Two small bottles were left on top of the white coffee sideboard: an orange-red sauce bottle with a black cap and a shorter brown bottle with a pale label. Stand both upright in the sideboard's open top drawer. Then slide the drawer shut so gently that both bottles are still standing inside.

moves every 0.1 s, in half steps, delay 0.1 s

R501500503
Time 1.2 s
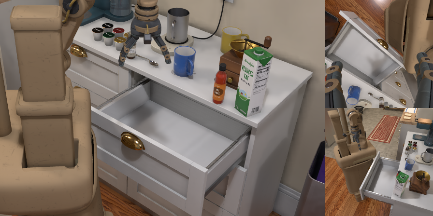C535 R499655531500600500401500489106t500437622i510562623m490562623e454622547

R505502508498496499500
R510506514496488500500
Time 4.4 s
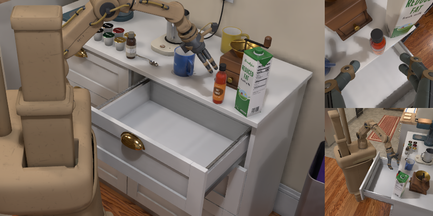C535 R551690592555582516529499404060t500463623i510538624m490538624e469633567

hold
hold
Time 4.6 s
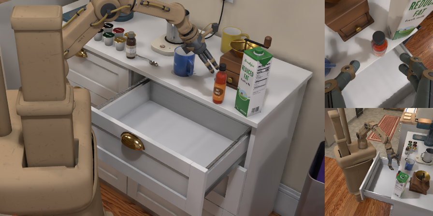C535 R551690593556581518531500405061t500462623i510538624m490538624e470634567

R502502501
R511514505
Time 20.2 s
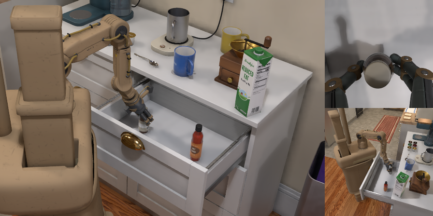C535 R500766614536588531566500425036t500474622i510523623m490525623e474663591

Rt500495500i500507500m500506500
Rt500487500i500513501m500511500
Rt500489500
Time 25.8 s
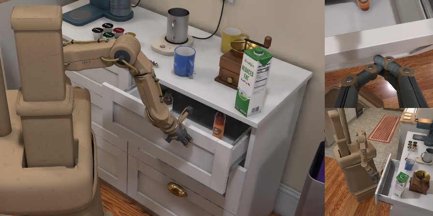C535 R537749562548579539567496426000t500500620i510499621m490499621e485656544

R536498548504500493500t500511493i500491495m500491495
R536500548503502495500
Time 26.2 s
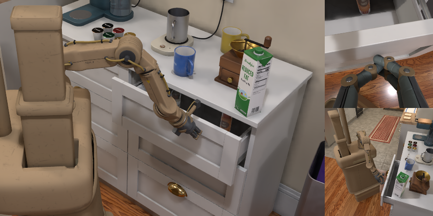C535 R546749573551576540567494426000t500500620i510499621m490499621e487660551

R536500548503502492500t500512492m500490494
R536500548501502494500t500512493
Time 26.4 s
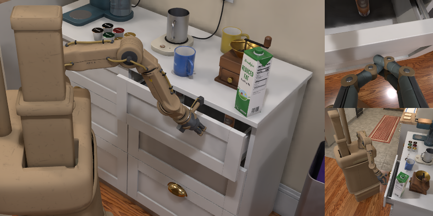C535 R550749578554574541566493425000t500500620i510499621m490499621e488663554

R532500543501504494500t500511493i500491495m500491495
R528498539501504494500
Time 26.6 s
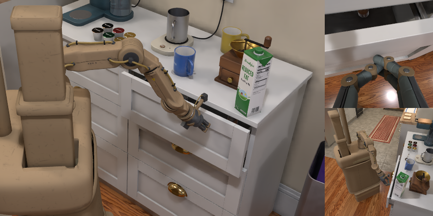C535 R554749583556573540565492425000t500500620i510498621m490498621e489665557

R523498531
R518500523502502497500m500491495
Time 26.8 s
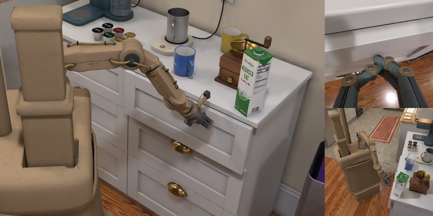C535 R557749587557571540564491424000t500500620i510498621m490499621e489668560

R514500518502502497500
R513500517
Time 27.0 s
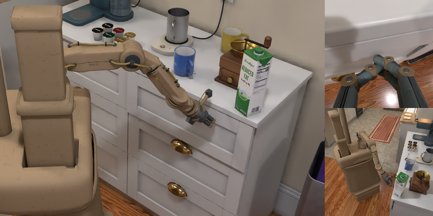C535 R559749589559571540563491423000t500500620i510498621m490499621e489670561

R511500516499500497500
R509500513499502497500
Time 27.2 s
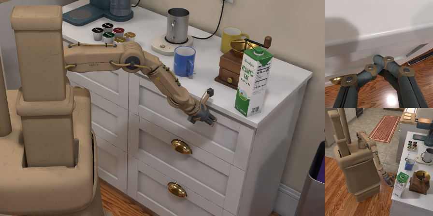C535 R560749591559570540563491423000t500500620i510498621m490499621e489671562

R506498509t500512493
Rt500513492i500491495m500490494
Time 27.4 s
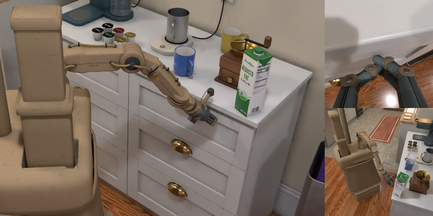C535 R560749591560570539562490423000t500500620i510498620m490499621e489672563

Ri500491495
hold
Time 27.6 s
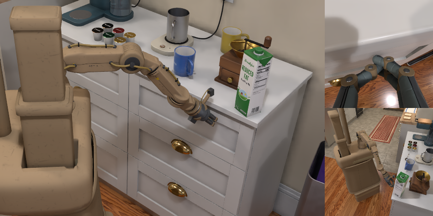C535 R561749591560570539562490423000t500501619i510498620m490499621e489672563

Ri500490495m500489494
R497496501501500498500t500511493i500493496m500492495
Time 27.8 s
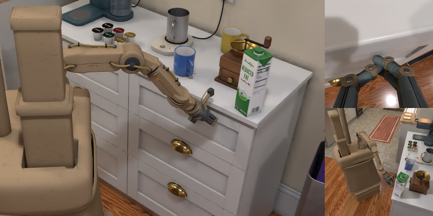C535 R561749591560570539562490423000t500501619i510498620m490498621e489672563

R487492487501502498500t500501498i500501500m500500499
R472484466499504502500t500493502i500508502m500507502
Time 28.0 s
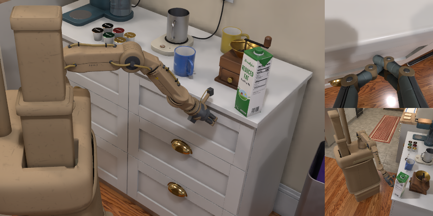C535 R560748591560569540562490422000t500501619i510498621m490499621e489672563

R458470446497506505500t500484503i500515502m500515502
R451454439495506508500t500481503i500518502m500515501
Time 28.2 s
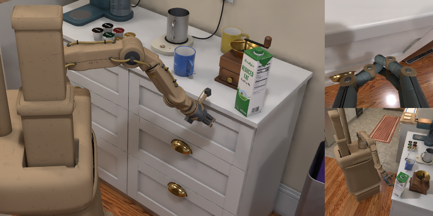C535 R556746586560570538561490421000t500499619i510502621m490502622e488667561

R452444442492502514500t500480502i500522501m500517501
R458446450490500515500t500479500i500522500m500522500
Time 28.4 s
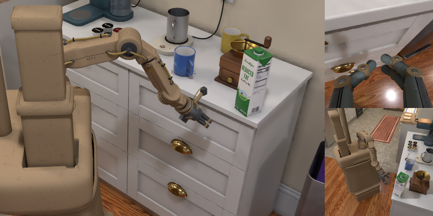C535 R551740579559573535560491420012t500486622i510512623m490512623e487658558

R468458461493500512500t500479500i500522500m500523500
R480474476495500508500t500479500i500520500m500523500
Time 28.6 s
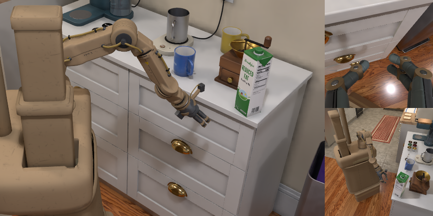C535 R547735574555577533560491421034t500475622i510525623m490522623e484650555

R491490492
hold
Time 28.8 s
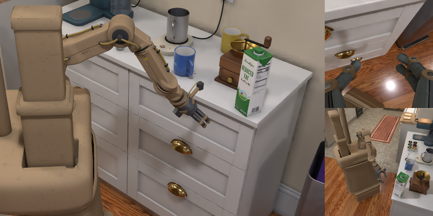C535 R545732572553579532560492421059t500462622i510536623m490536623e482646554

hold
hold
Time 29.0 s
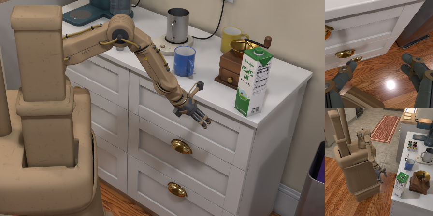C535 R545732572553579532560492421068t500458622i510541623m490541623e482646554

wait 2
R499498502
hold
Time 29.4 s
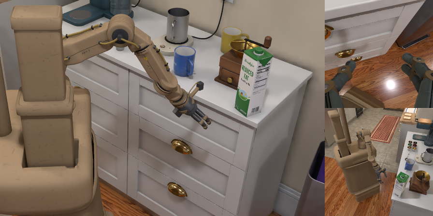C535 R545732571553579532560492421069t500457622i510541623m490541623e482646554

hold
R499500502
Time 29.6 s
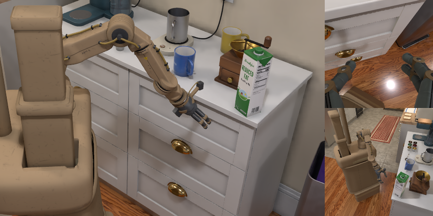C535 R545732572553579532560492421069t500457622i510541623m490541623e481646554

hold
R499500502
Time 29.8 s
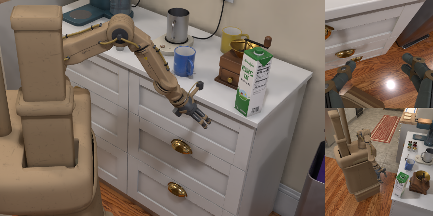C535 R545732572553579532560492421069t500457622i510541623m490541623e481646554

hold
hold
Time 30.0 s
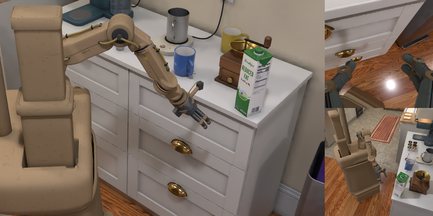C535 R545732572553579532560492421069t500457622i510541623m490541623e481646554

hold
hold
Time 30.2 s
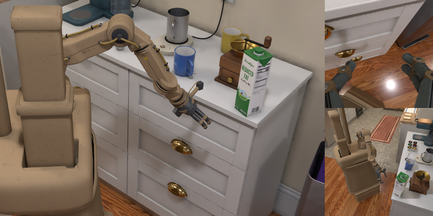C535 R545732572553579532560492421069t500457622i510541623m490541623e481646554

done
